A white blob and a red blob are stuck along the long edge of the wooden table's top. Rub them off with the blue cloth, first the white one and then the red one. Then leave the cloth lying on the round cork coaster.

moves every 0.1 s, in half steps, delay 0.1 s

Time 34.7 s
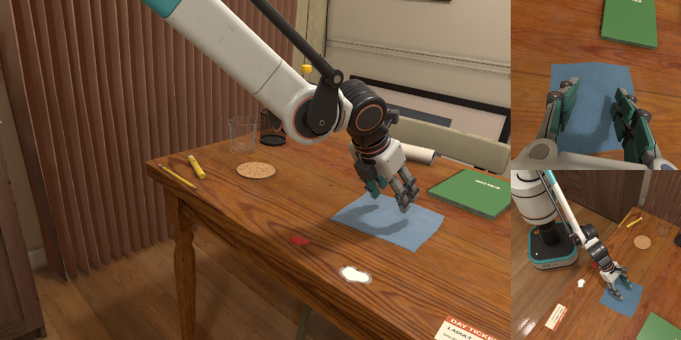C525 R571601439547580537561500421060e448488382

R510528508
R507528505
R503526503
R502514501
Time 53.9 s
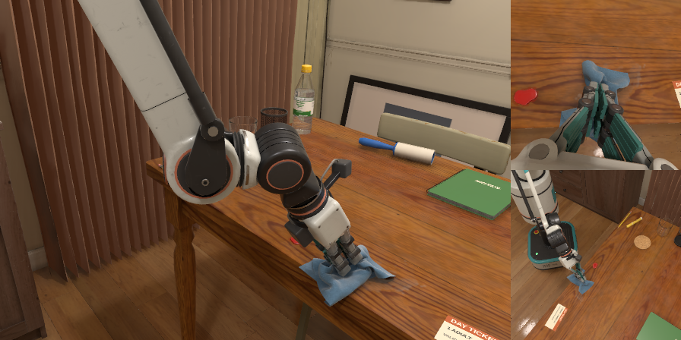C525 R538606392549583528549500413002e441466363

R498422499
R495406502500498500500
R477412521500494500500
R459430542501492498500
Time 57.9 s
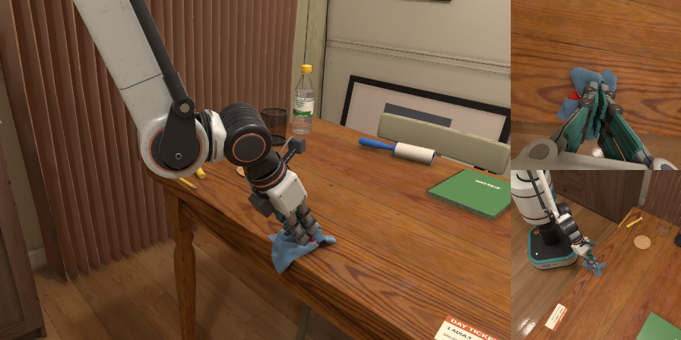C525 R522606413544583533560500420002e437464374

R490502516
R482500508
R480500497
R484502486
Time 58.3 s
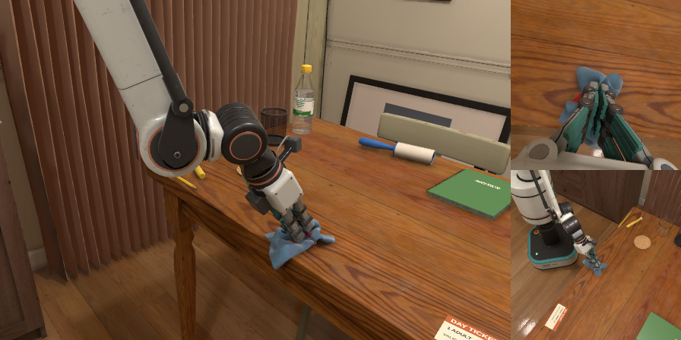C525 R520607415545583533560499420002e436464376

R496504477
R510506478
R521506489
R527506501
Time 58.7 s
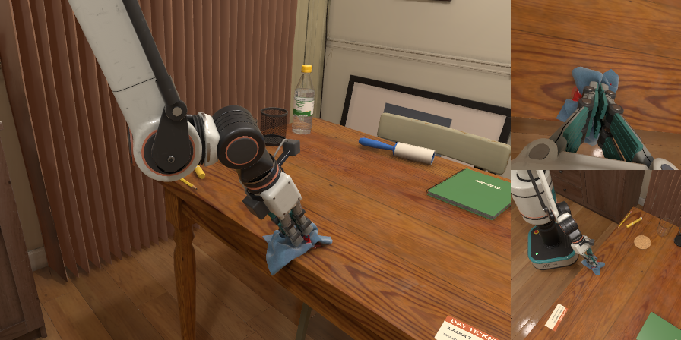C525 R521607412544583533560500420002e437464374

R520506516
R507504526
R490504526
R477504517
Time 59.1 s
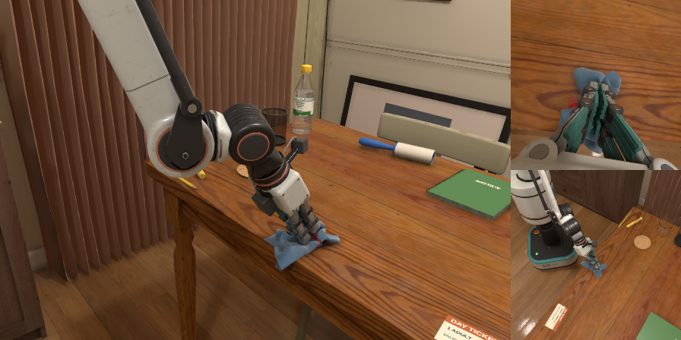C525 R523607415545584532560499420002e437465376

R473504499
R479504482
R496506471
R509506469
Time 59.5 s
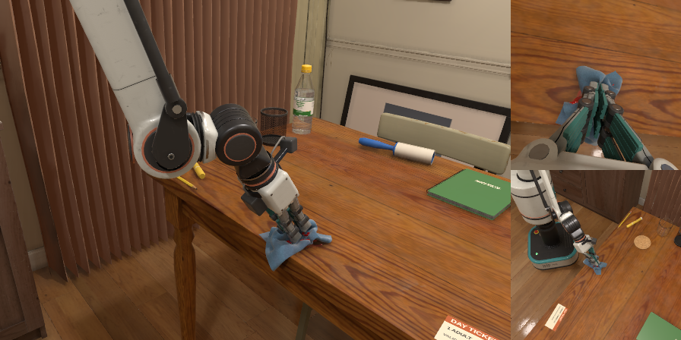C525 R519607413545583533560500420002e437464375

R512504479
hold
hold
hold
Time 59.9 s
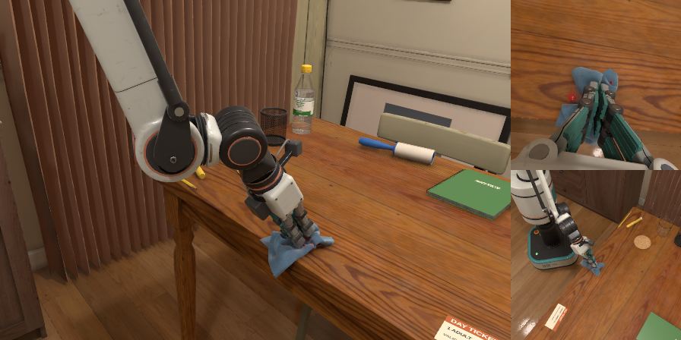C525 R520607411544583533560500420002e437464374

R515472506
R531442516
R549446529
R563470538
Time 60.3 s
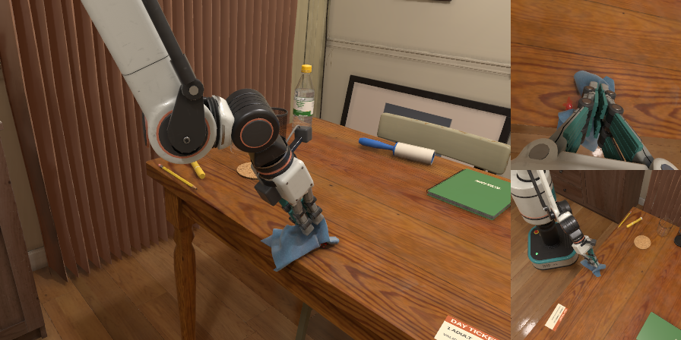C525 R527599415544584533560500420002e434460374

R571496543
R566514539
R547534528
R527546519
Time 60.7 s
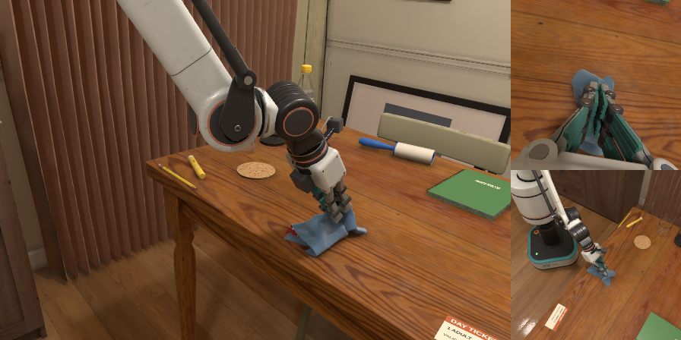C525 R541603423544584533560500420002e439469377

R508536514
R494516511
R487504500
R488504491
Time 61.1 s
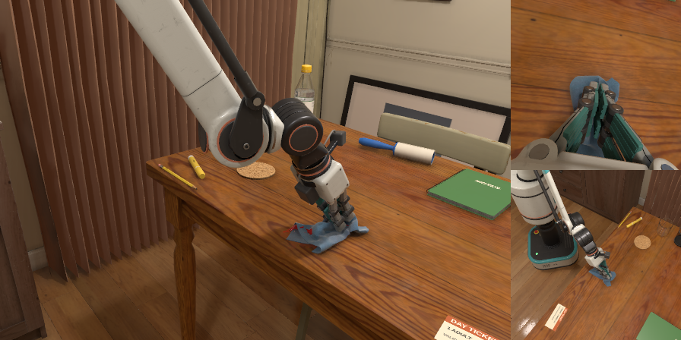C525 R542607425545583533560499420002e441473379

R498504482
R508504477
R517504483
R518504496
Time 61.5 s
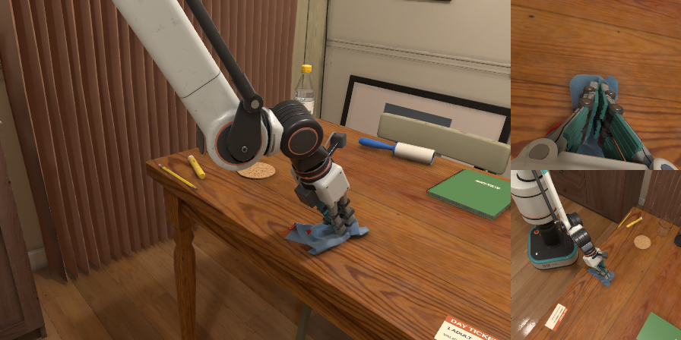C525 R543607422544583533560500420002e442473377

R511504510
R501504522
R483504523
R467504520
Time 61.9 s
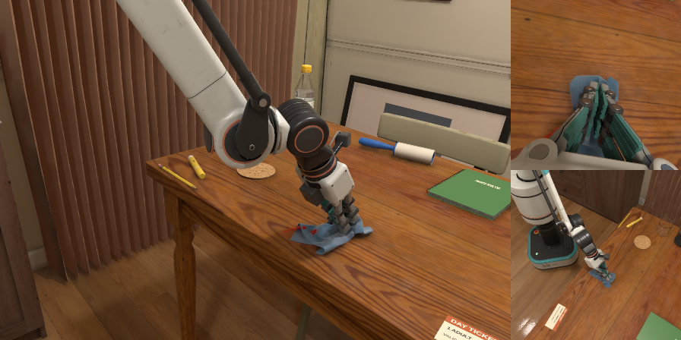C525 R543607425545583532560499420002e442473379

R462504505
R468504488
R485504477
R499504474
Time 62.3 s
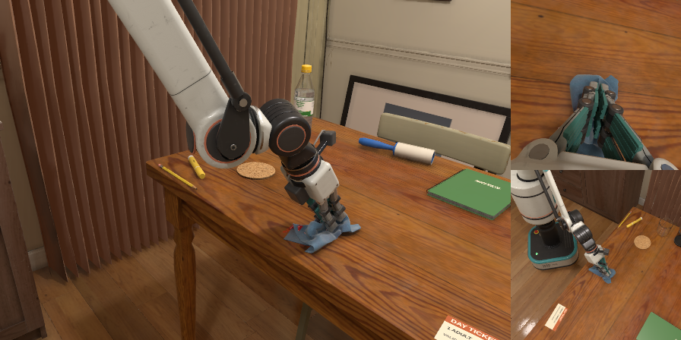C525 R537607424545583533560499420002e440471379

R508504484
R511504498
R503504516
R487504529
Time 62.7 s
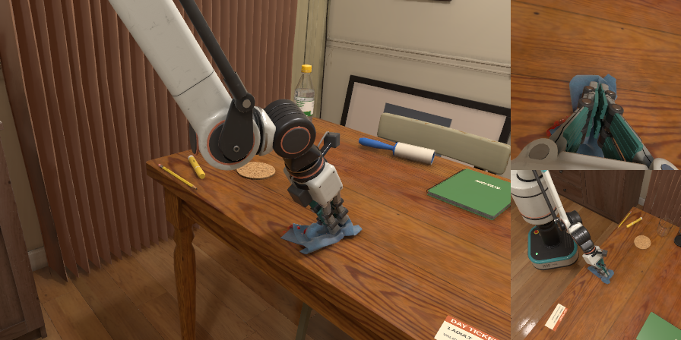C525 R539607424544584533560500420002e441472379

R469504533
R454504526
R456504503
R466504483
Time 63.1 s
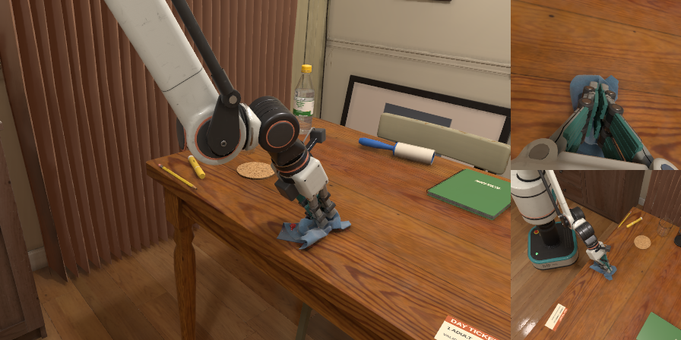C525 R531607428545583533560499420002e438469382

R484504468
R500504466
R505504476
R502504488
